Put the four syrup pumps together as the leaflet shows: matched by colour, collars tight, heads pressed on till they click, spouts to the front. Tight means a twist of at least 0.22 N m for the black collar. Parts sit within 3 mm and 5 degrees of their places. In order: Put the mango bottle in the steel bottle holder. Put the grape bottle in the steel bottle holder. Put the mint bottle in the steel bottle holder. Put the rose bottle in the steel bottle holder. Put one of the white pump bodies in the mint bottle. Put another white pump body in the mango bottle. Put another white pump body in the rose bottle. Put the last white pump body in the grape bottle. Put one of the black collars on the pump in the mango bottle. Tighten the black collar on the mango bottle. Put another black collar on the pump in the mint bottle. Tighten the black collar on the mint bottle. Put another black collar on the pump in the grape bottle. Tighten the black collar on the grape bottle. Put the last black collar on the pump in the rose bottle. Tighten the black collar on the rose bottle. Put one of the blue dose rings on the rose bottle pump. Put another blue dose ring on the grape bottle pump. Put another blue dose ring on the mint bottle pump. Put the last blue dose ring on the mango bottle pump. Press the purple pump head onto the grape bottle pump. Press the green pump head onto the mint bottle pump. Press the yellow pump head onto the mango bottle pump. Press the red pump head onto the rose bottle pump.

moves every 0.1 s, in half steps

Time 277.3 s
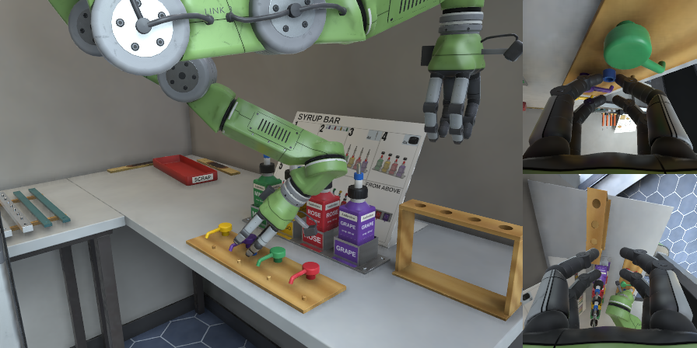C515 R574530416500600500435500424029t518478647i518522647m482523647r482478647e503487390 L489596459437575520470501405015t518514647i518483647m482487646r482512646e464506452

L515446498507478492500i500505499
L533432495508466486500
L554416493503464484500
L566408494496466484500
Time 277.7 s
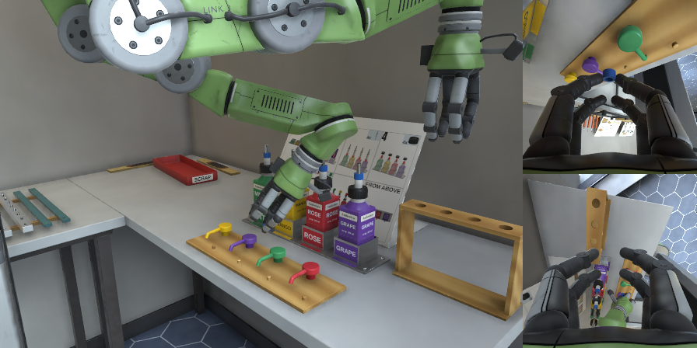C515 R574530416500600500435500424029t518478647i518522647m482523647r482478647e503487390 L499579457442581508494506400014t518514647i518483647m482488646r482510646e462502454

L568408503494460486500
L565410513496450486500
L555416525497442489500
L548422537496436491500
